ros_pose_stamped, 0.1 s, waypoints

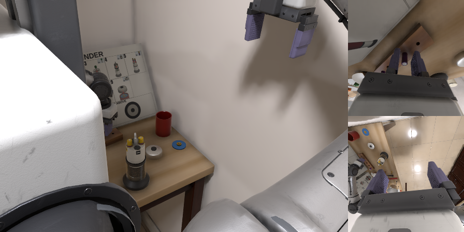R 527 39 508, 0 0 -100, 0 -100 0, 94. L 379 542 54, 0 0 -100, 59 -81 0, 29. Base. Camera 29 -279 692, 53 65 -55, 79 -61 5
right_pose: {position: {x: 0.5266, y: 0.0392, z: 0.5078}, orientation: {x: -1.000, y: 0.000, z: 0.000, w: 0.000}}
right_gripper: {position: 0.0940}
left_pose: {position: {x: 0.3792, y: 0.5417, z: 0.0545}, orientation: {x: 0.951, y: 0.308, z: -0.001, w: 0.001}}
left_gripper: {position: 0.0288}
base: {forward: 0.0000, left: 0.0000, turn_left: 0.000}

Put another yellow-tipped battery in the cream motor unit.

right_pose: {position: {x: 0.5265, y: 0.0389, z: 0.5076}, orientation: {x: -1.000, y: 0.000, z: 0.000, w: 0.000}}
left_pose: {position: {x: 0.3790, y: 0.5410, z: 0.0554}, orientation: {x: 0.952, y: 0.306, z: 0.001, w: 0.000}}
left_gripper: {position: 0.0000}
base: {forward: -0.0005, left: -0.0001, turn_left: -0.001}
